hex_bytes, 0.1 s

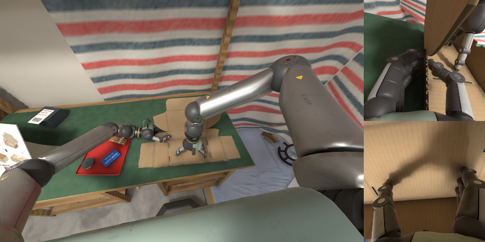R 50 618 289, 0 100 0, 100 0 8, 126, tips 0 -76 145, 23 74 147, 0 74 147, -23 74 146. L -79 588 389, 98 20 4, 8 -15 -99, 10, tips 0 13 143, 23 -5 146, 0 -15 148, -23 -10 146. Base. Head -10 50. Camera 1376, 0 77 64, 100 0 0

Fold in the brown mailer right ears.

800800800800800800000800800800800800800800800800800800800800800800800800800F498008008008007EA80A80083380D8008337F6800800800800800
